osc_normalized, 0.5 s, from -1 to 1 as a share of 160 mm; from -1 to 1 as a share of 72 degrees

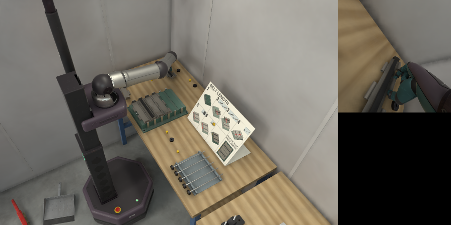R 668 378 33, 31 0 -95, -1 100 0, 18, tips 16 24 124, 15 70 125, 6 44 66, -10 41 58, -21 40 53. Base. Camera -182 -1120 1488, 32 57 -75, 87 -49 1

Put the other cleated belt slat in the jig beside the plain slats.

[-0.109, -0.052, 0.600, 0.000, 0.000, 0.000, 0.94, 0.013, 0.092, -0.043, 0.017, -0.096, -0.043, 0.000, 0.007, -0.017, 0.001, 0.006, -0.006, -0.002, 0.007, -0.007, 0.000, 0.000, 0.000]
